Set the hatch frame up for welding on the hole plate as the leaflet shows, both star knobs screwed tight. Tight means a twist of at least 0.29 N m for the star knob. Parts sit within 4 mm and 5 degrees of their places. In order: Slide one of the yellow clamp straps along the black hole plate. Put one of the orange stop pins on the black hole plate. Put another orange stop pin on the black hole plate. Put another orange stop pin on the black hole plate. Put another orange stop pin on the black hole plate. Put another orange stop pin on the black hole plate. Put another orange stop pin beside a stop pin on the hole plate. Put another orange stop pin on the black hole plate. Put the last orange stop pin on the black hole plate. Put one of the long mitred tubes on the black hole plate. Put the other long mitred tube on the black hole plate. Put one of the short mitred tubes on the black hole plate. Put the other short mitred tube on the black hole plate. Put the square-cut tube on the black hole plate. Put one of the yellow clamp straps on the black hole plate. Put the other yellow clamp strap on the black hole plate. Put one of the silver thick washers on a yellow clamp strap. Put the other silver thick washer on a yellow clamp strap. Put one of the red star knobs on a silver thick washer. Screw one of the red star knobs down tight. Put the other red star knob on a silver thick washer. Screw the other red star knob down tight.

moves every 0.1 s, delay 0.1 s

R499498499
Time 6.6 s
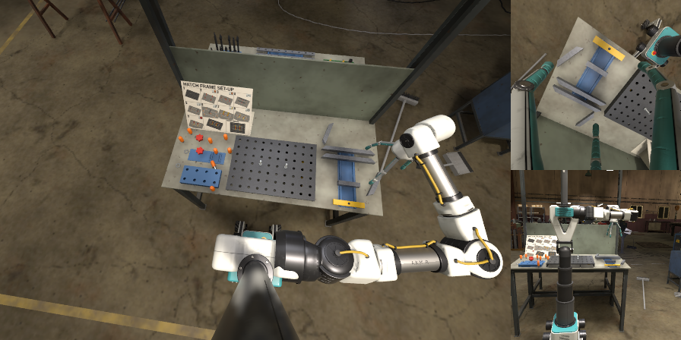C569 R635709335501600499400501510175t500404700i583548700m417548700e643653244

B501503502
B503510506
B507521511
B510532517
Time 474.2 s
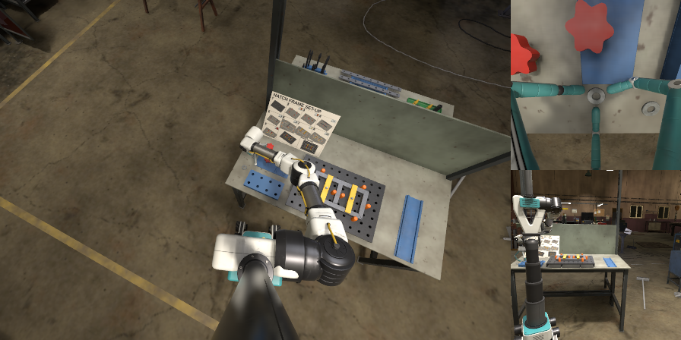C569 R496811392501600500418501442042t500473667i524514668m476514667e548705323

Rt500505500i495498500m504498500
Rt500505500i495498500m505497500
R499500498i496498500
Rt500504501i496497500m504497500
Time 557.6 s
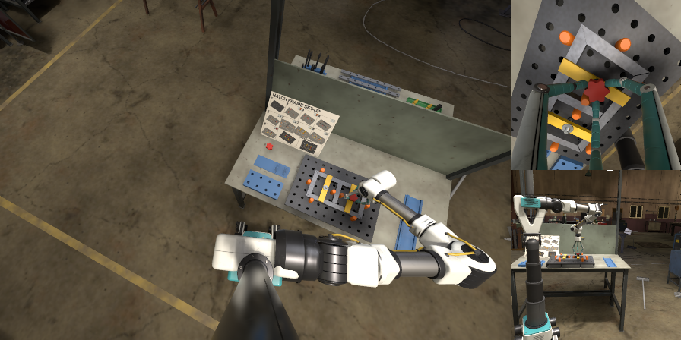C569 R633780316501600500457501410038t500476698i524513699m478512698e642658238

R499500498500561500500
R499500498500562500500
R499500497500562500500
R498500497500562500500
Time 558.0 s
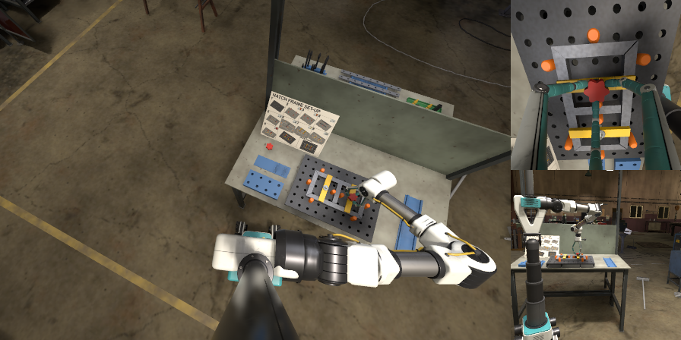C569 R633780317501600500407501463038t500476698i523513699m478512698e642658238

R498500498500562500500
R498500498500562500500
R498499498500560500500
R498500498500557500500
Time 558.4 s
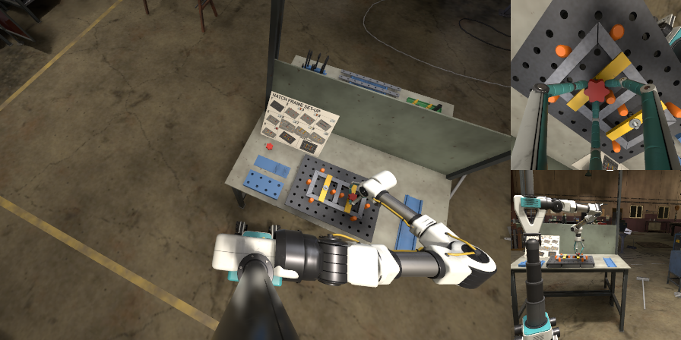C569 R633780317501600499405501531038t500476698i523513698m478512698e642658238

R497500498500551500500
R497499499500545500500
R497499499500539501500
R498499499500534501500
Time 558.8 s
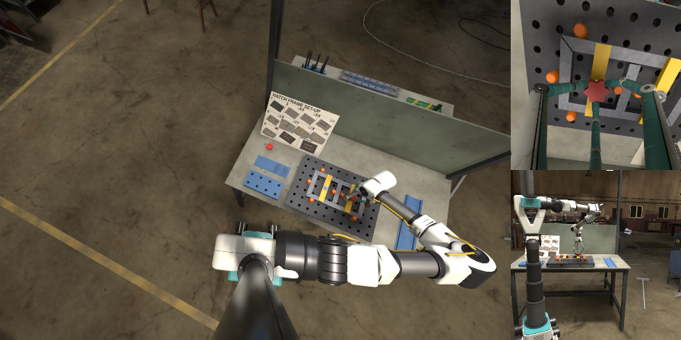C569 R634780317500600499432501573038t500476698i523514698m478512698e642658238

R498499499500530500500t500523494i472482489m528482489
R497499499500529500500
R497499499500528500500
R498500499500528500500
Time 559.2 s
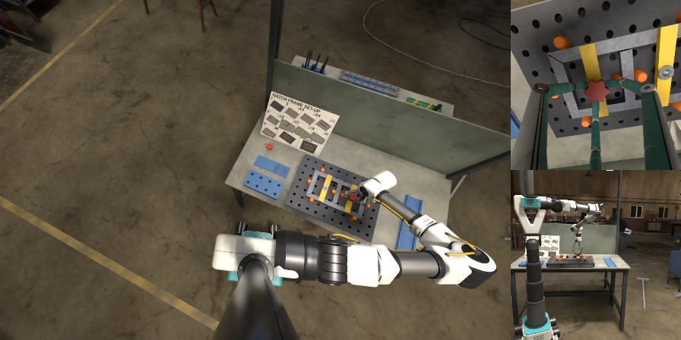C569 R634780316500600499467501594038t500476699i523513699m477512698e642658238

R498499499500527500500
R498499499500527500500
R498499500500528500500
R498499500500528500500
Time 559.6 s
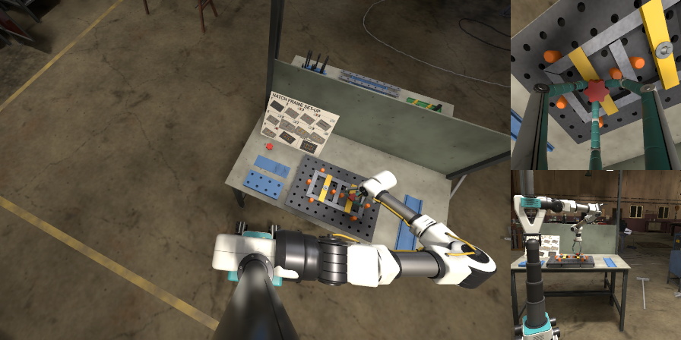C569 R634780316499600499494501600038t500476699i523513699m478512698e642658238

R498499500501528500500
R498499500501528500500
R498499499501527500500
R498499500500527500500
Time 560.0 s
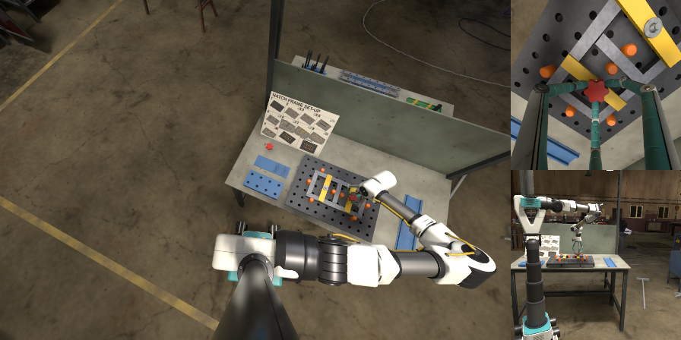C569 R634780316499600500529500596038t500476699i523513699m478512698e642658238

R498499500500527500500
R498499500500528500500
R498499500500528500500
R499499500500528500500
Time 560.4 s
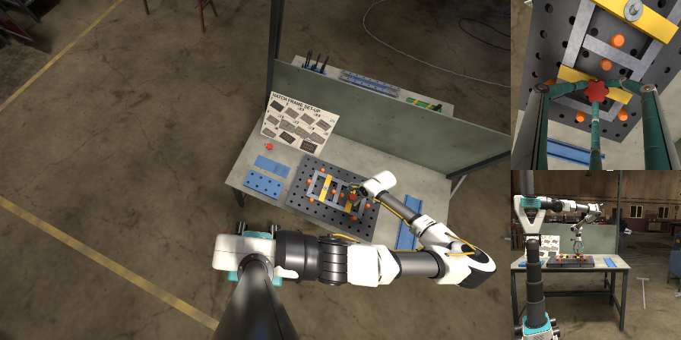C569 R634780316499600500553501585038t500476699i523513699m478512698e642658238

R499499500500528500500
R499499500501528500500
R499499500501528500500t500523493i472481489
R499499499501527500500
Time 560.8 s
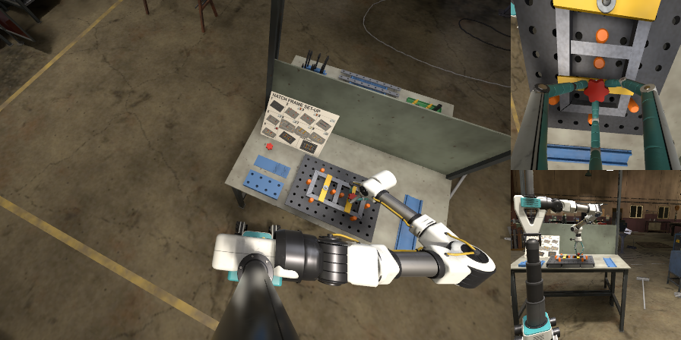C569 R634780316499600500577501564038t500475699i523513699m478512698e642659239

R499499500500527500500
R499499500500527500500
R499500500500528499500
R499499500500528499500
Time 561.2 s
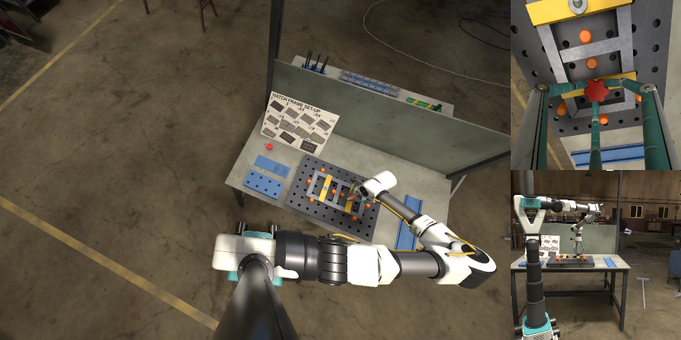C569 R634780316499600501593501537038t500475699i523513699m478512698e642658238

R499499500500528500500
R499499500500528500500
R499500500500528500500
R499499499500528499500
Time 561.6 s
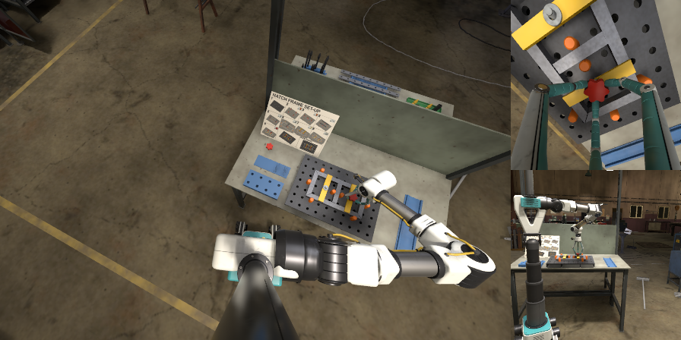C569 R633780316499600501600501502038t500475699i524512699m478512698e642659239

R499499499500528499500
R500499500501528500500i471483488m527481488
R500499500501524500500
R500500500500519500500i469485488m525479488
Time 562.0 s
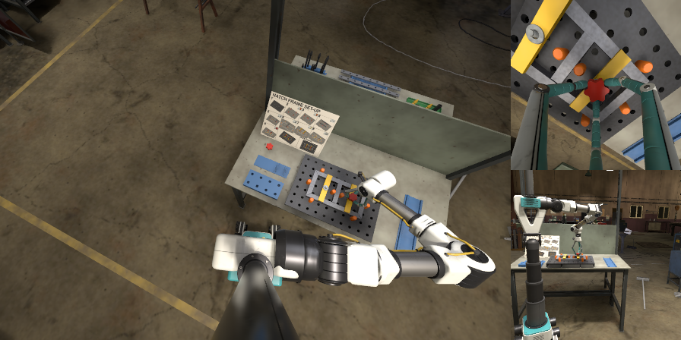C569 R633780315500600501597500475038t500475699i525511699m479513698e642659238

R500499500500514500500
R499499500500496500500
hold
hold
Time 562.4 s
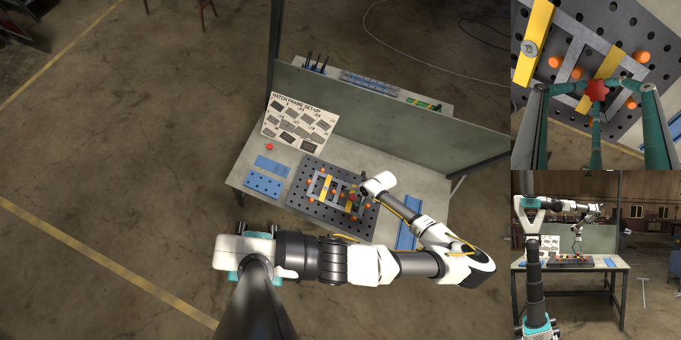C569 R633780315499600501592501461038t500475699i525511699m479513698e643658238

R499499499
hold
Rt500529490i463480484m533476484
R499499499500503500500t500531489i461479482m535475482
R499499499500505500500i461478482
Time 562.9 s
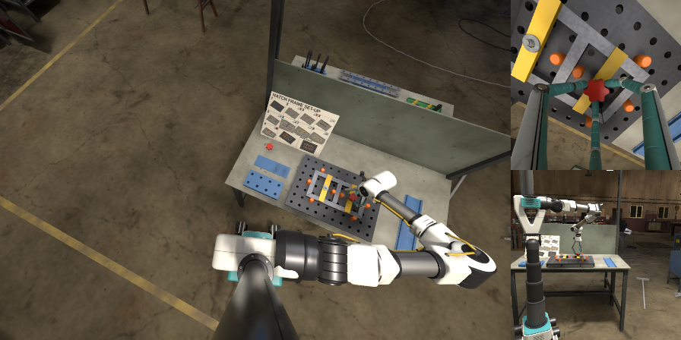C569 R633780315499600501594501467038t500475699i523513698m478511698e642658238

R499499499500506500500
R500499499500506500500
R500499499500506499500
R500499499500507499500i459480482m534473483
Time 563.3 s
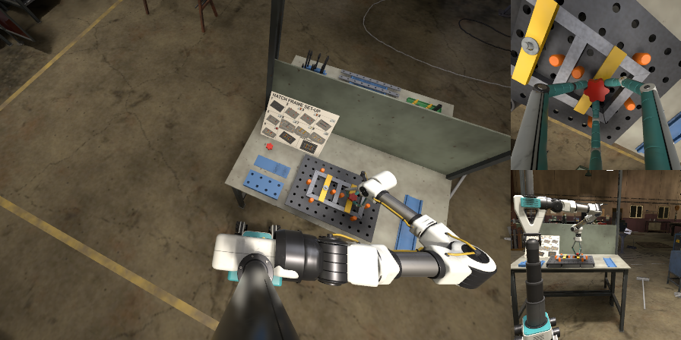C569 R633780315499600501593501462038t500475699i524511698m479512698e642658238

R500499499500507499500
R500499499500507500500
Ri458482482m533472483
R500499499500504500500
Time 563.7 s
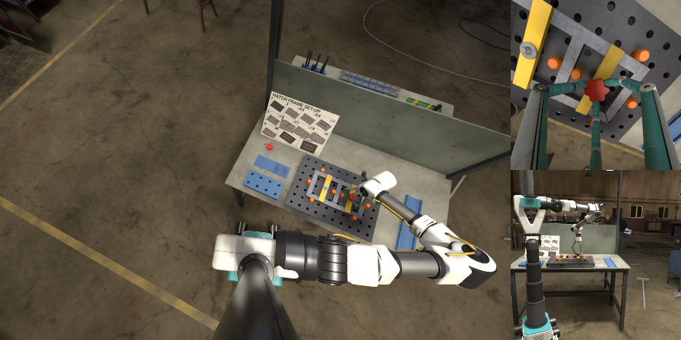C569 R633780315500600501590501456038t500475699i525511698m479512698e643658238

R500499499500504500500
hold
R500499499500503499500
R500499499500503499500i458483482m532471483
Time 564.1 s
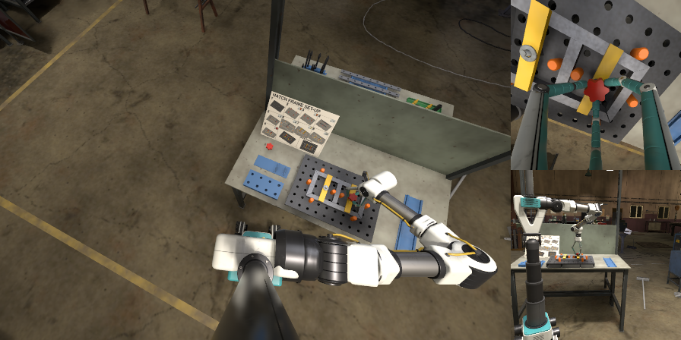C569 R633780315499600501588501453038t500475699i525511698m479512698e643658238

R499499500500503500500
R499499500500504500500
hold
hold
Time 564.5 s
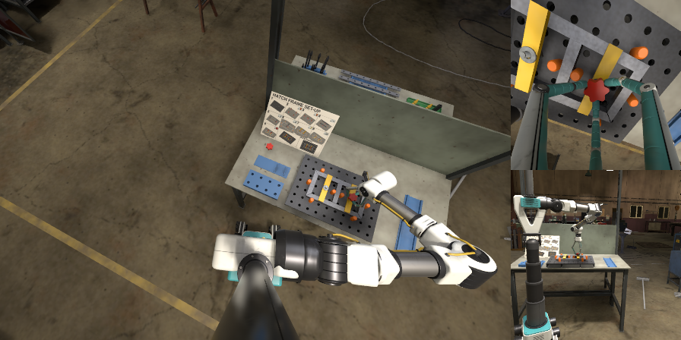C569 R633780315499600501587501451038t500475699i524511698m479512698e643658238

R499499499500503500500i457484482m531470483
R499499499500504500500
hold
hold
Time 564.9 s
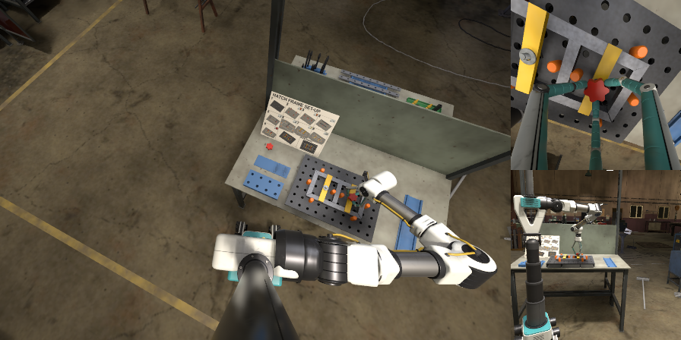C569 R633780315499600501586501450038t500475699i524512698m479512698e643658238

R499499499500503499500
R499499499500504499500
hold
R499499499500504500500t501531490m531469483
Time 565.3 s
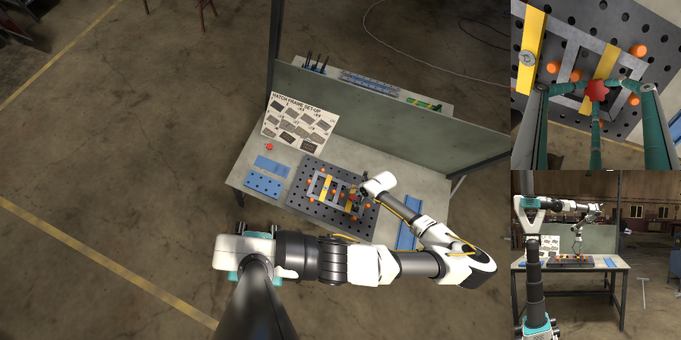C569 R633780315500600501585501448038t500475699i524511698m479512698e643658238

hold
R499499499500500500500
hold
Ri456485481
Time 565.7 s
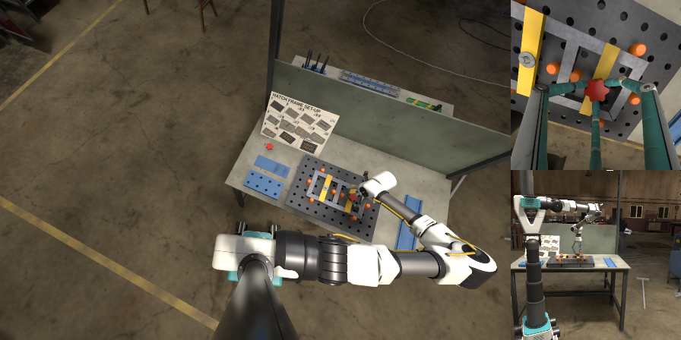C569 R633780315500600502585501447038t500475699i524511698m479512698e643658238

hold
hold
R499499499500502500500
R499499499500503500500
R499499499500504500500
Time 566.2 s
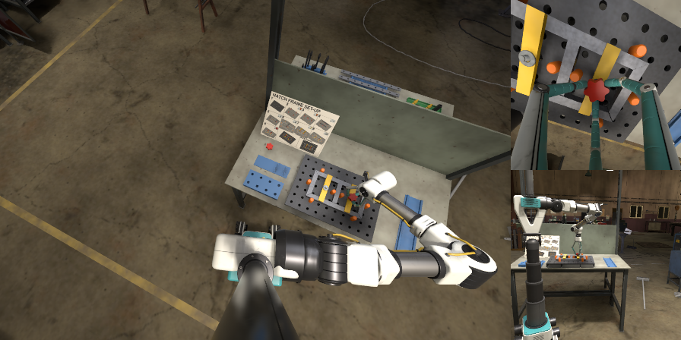C569 R633780315500600502585501448038t500475699i524512698m478511698e643658238

R499499499500505499500m531468482
R499499499500505499500
R499499499500505499500
R499499499500505500500
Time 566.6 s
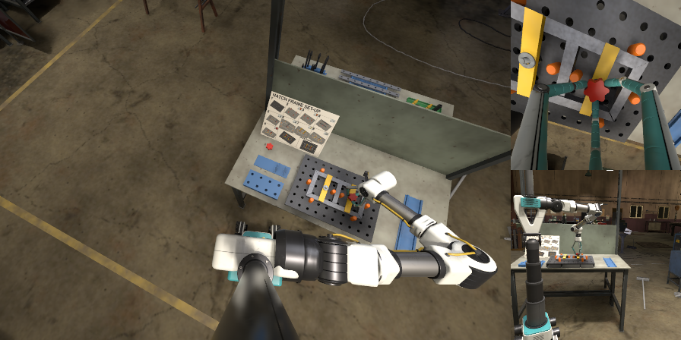C569 R633780315500600502584501445038t500475699i524512698m478511698e643658238

R499499499500505500500
hold
hold
hold
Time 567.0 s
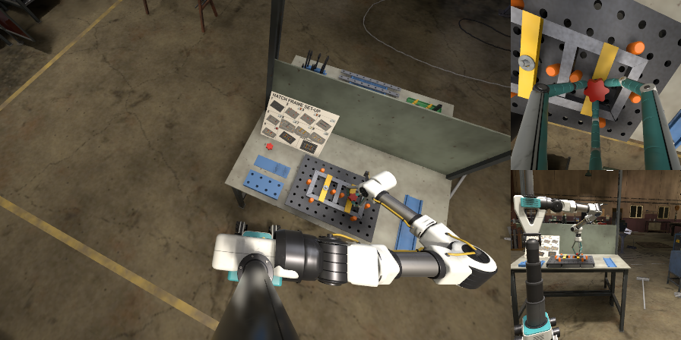C569 R633780315500600502582501442038t500475699i524512698m478511698e643658238

R499499499500501500500t501523493i467487488m524475488
R499498499500500500500t500508498i488496497m508491497
Rt500499500i500501500m499500500
Rt500499500i501501500m499501500
Rt500499500i501501500m498501500
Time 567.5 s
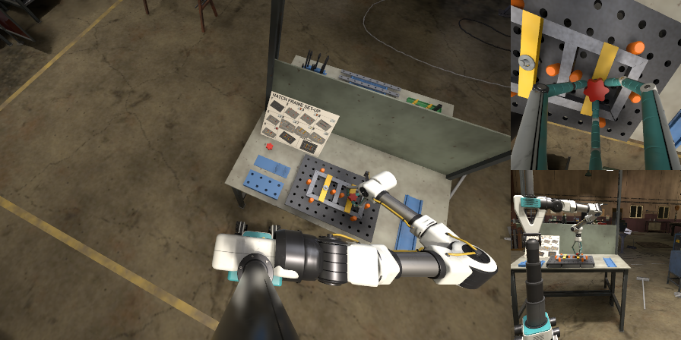C569 R633780315500600502582501443040t500474699i525512699m478512698e643658238

R499499500t500498500i501501500m498500500
Rt500494500i504504500m495502500
Rt500490500i507506500m492504501
Rt500492500i505505500m493505501
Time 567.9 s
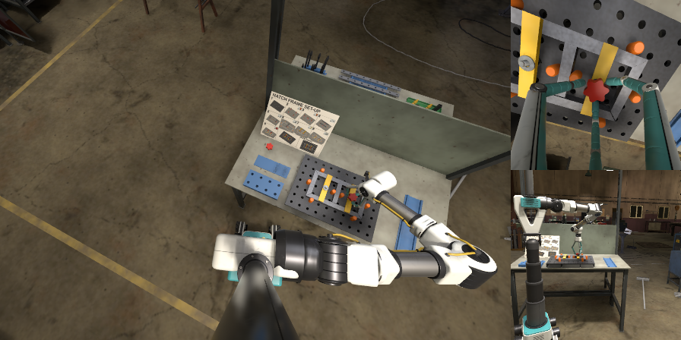C569 R633780315500600501582501442050t500468699i529515699m474514698e642658238

Ri502502501
R498498499i501501501
R498492499500498500500m499501500
R498485499500496499500m499501500
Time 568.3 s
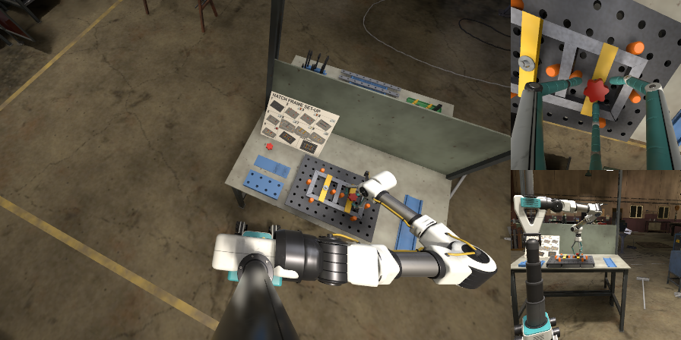C569 R633780315500600502582501442062t500462699i533518700m468518699e642658238

R496478501500493499500
R493475502500490499500
R489478506499485500500
R483484508499481500500i500501500
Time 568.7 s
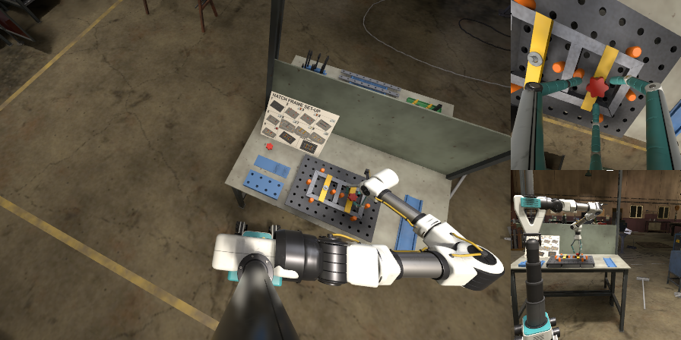C569 R632774316501600502586500449062t500462699i533518700m467519699e642654238

R480490511500479500500
R478494512500478500500
R478494513500477500500
R478495513500477500500
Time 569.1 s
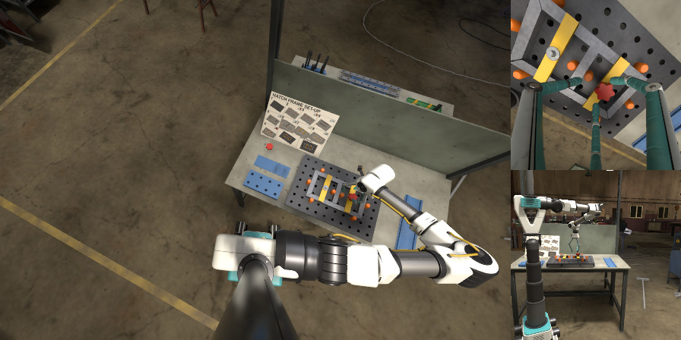C569 R625771320500600501597500474063t500462699i533519700m467519699e642659239

R478495513500477500500
R477496514500477500500
R476496514500477500500
R477496514500477500500
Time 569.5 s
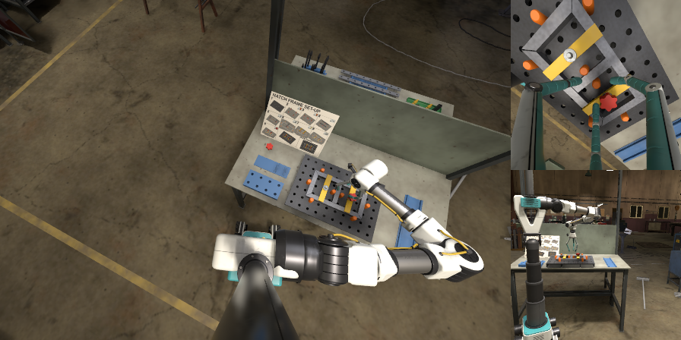C569 R619770325500600501600500500063t500462699i533519700m467519699e642667242

R478496513500477500500
R478496513500477500500
R477496513500477500500
R477496514500477500500
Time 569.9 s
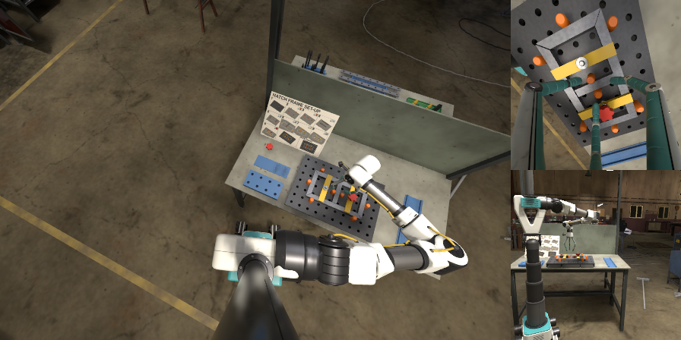C569 R612769330499600501596501526063t500462699i533519700m467519699e640675245

R476497515500477499500
R475499517500477499500
R472500518500477500500
R471500519500477500500
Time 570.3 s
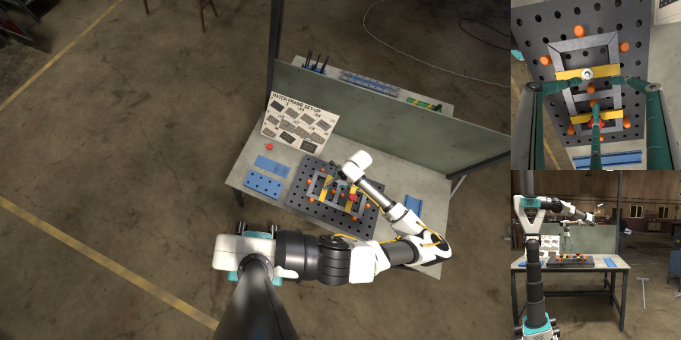C569 R605769335500600500586500550063t500462699i533519700m467519699e637684251

R470499520500477500500
R470499519500477500500
R471499519500477500500
R473500519500477500500
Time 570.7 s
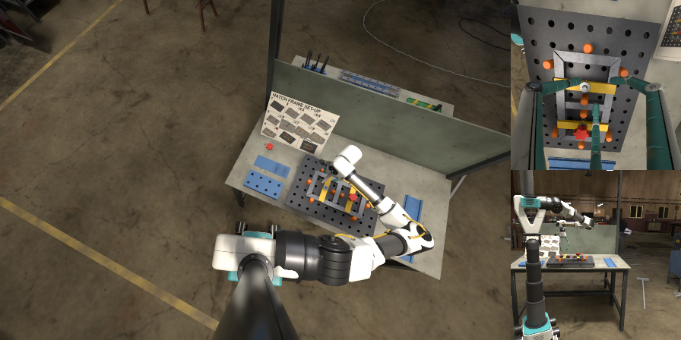C569 R596769341499600500573500569063t500462699i533519700m467519699e634690257

R472500520500477500500
R471501520500477500500
R469501520500477500500
R468501520500477500500
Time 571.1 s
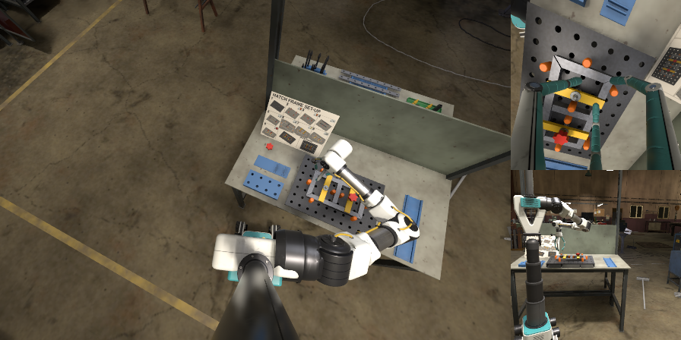C569 R588769348499600500552501585063t500462699i533519700m467519699e629697265

R468501520501477500500
R469501520501477499500
R470500520501477499500
R469500519500477500500
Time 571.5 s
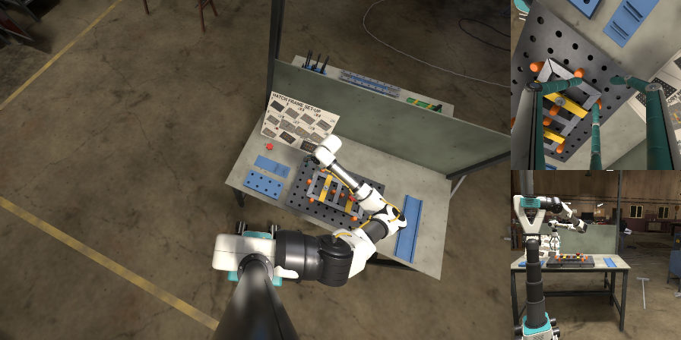C569 R577770356500600500525500597063t500462699i533519700m467519699e622702276

R470500518500477500500
R470500518500477500500
R470502520500477500500
R470504524500477500500
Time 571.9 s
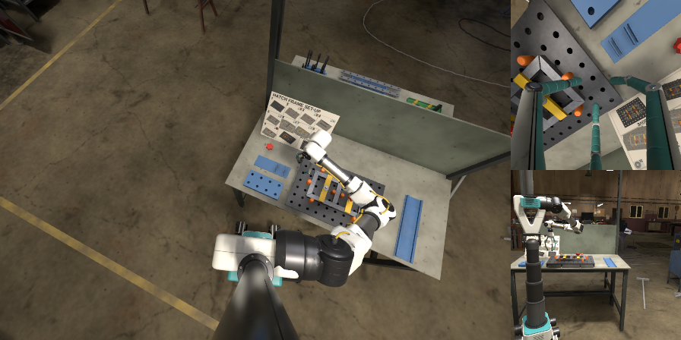C569 R569771361500600499502501600063t500462699i533519700m467519699e618704283

R470506526500477500500
R471507528500477500500
R471507529501477500500
R470506530501477500500
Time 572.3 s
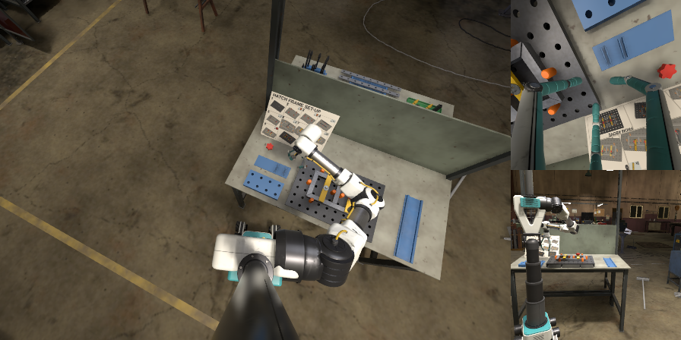C569 R558773371500600499473501596063t500462699i533519700m467519699e608705295

R470506530501477500500
R469506530501477500500
R469507530501477500500
R469508530500477500500
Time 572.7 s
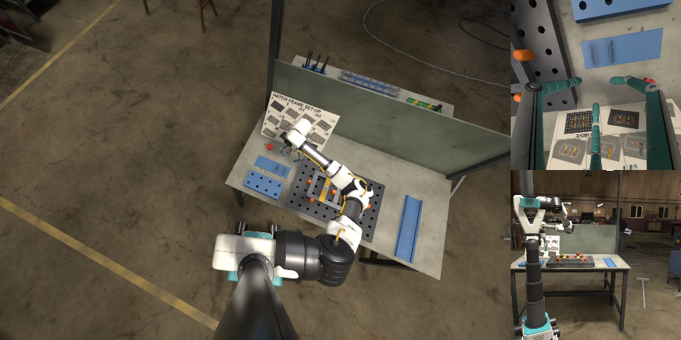C569 R549776381500600499449501586063t500462699i533519700m467519699e598705304

R469508530500477500500
R468509530501477500500i499499500
R468509529501477500500i500499500e466490526
R468508529501477500500
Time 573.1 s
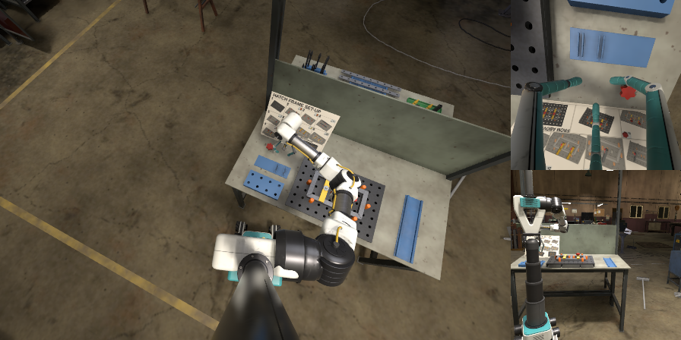C569 R540779390500600498431501572062t500462699i532519700m467519699e590704311

R470510527501478500500
R472513526501479500500
R474517523501481500500
R476520520501483499500
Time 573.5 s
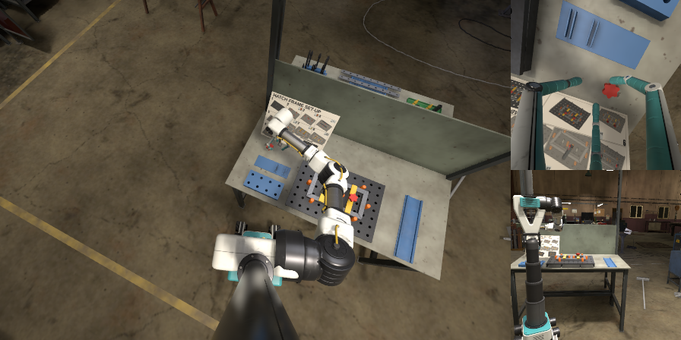C569 R530784400500600498414501551062t500462699i533518700m467519699e575700320

R478520517501485500500
R481518514501487500500
R485514511501490500500
R488511508501493500500
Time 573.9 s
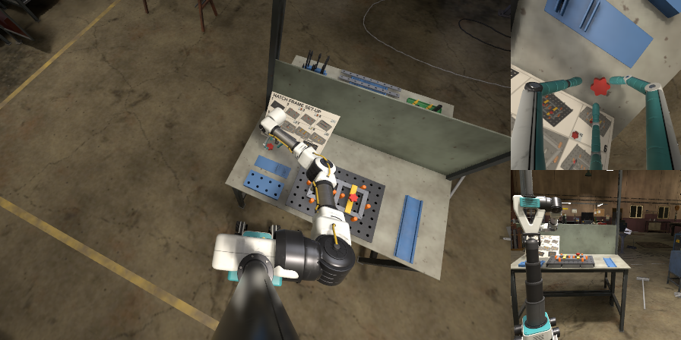C569 R524791406500600499407501537062t500462699i533518700m467519699e563700324

R492507505501495500500
hold
hold
hold
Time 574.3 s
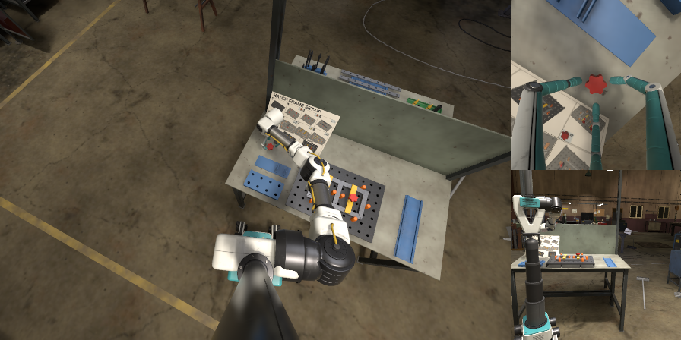C569 R522793407500600499405500532062t500462699i533518700m467519699e560699324

hold
R499504498t500501501i498500500m501499501
R499510497t500504500i494497499m505497500
R499514496t500515497i480489495m519489496
R498515497t500504500i497498500m503498500
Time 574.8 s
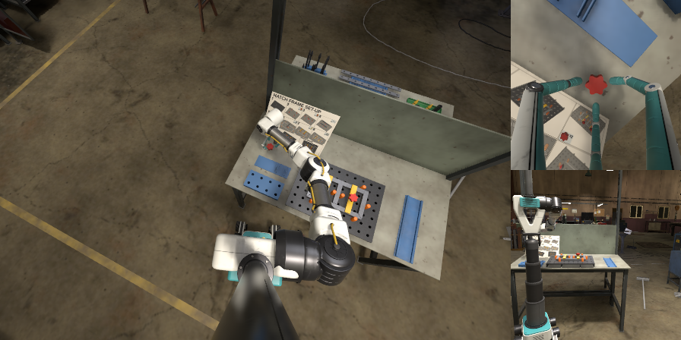C569 R522794407500600499405500532059t500464700i531518699m469518700e559700324

R498514498t500505499i495497499m506497499
R499512499t500496502i508505503m493504502
Rt500498501i505504502
R500504499
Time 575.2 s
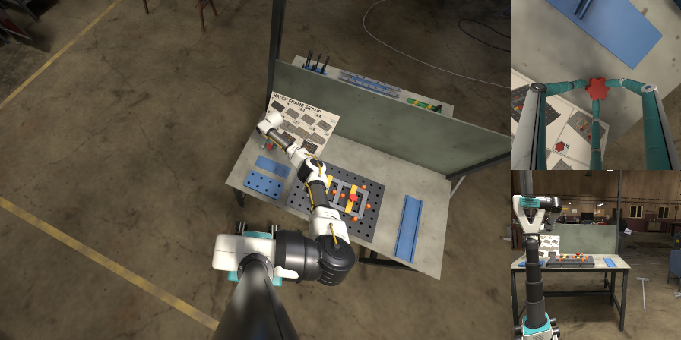C569 R522799407500600499405500532045t500470699i525515699m476514699e556702324

hold
Ri500499500
Ri499499500
hold
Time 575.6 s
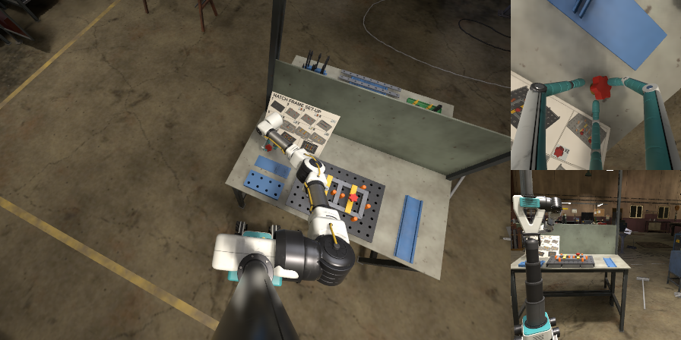C569 R522800407500600499405500532050t500469700i528516700m473516699e556702324

R500498499
R500495500
R501493501
R501492501
R502492501
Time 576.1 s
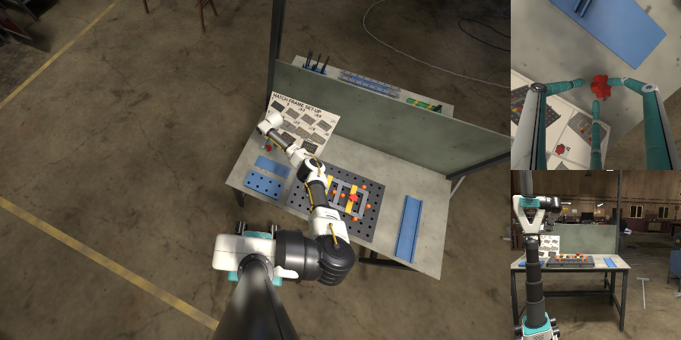C569 R523799407500600499405500532050t500469700i528516700m473516699e556701324

R502491501
R501492501
hold
hold
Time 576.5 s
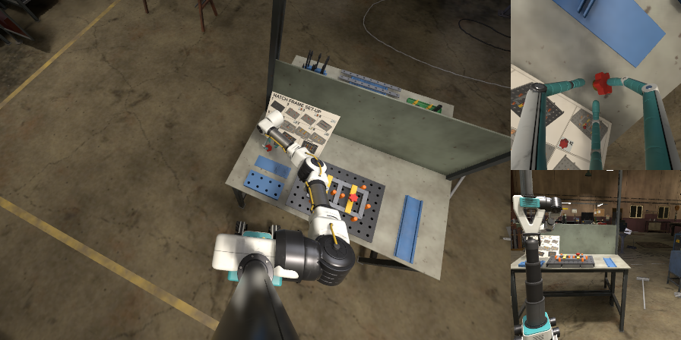C569 R523797408500600499405500532050t500469700i528516700m473516699e557701324

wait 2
R500499499
R501499500
R503499500
R503498500
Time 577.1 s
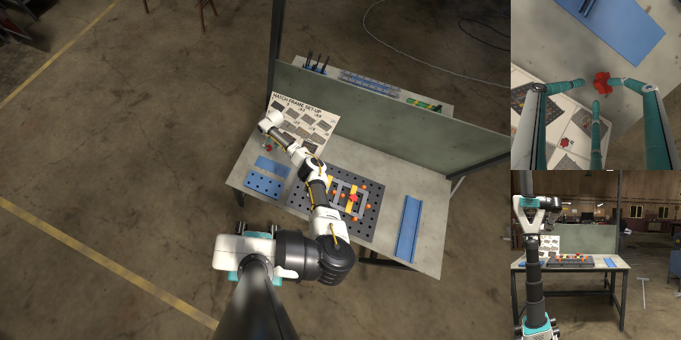C569 R523797408500600499405500532050t500469700i528516700m473516699e557700324

R504497500
R504496501
R504495502
R504495502
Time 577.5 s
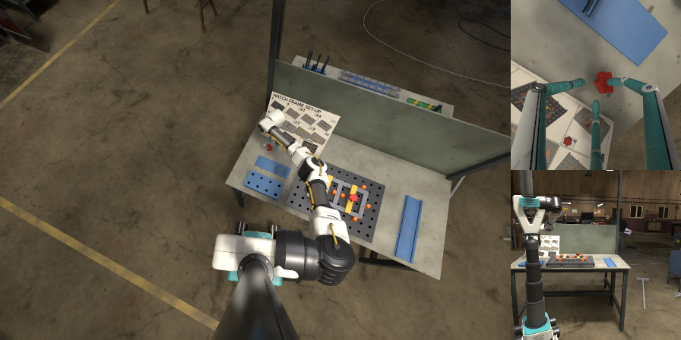C569 R525796409500600499405500532050t500469700i528516700m473516699e557700325

R504495502
R504495502
R504496503
R504496503
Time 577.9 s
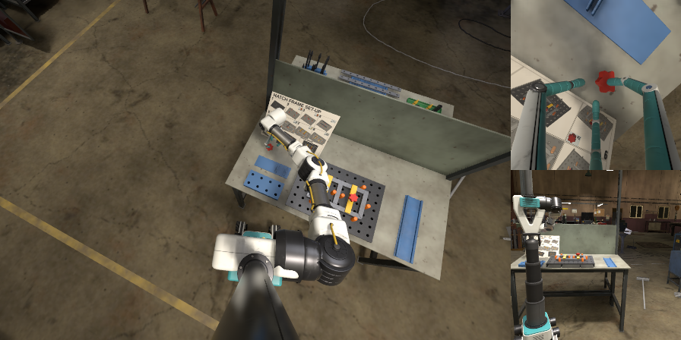C569 R527795410500600499405500532050t500469700i528516700m473516699e557699325

R503497503
R504497502
R503497502
R503497502
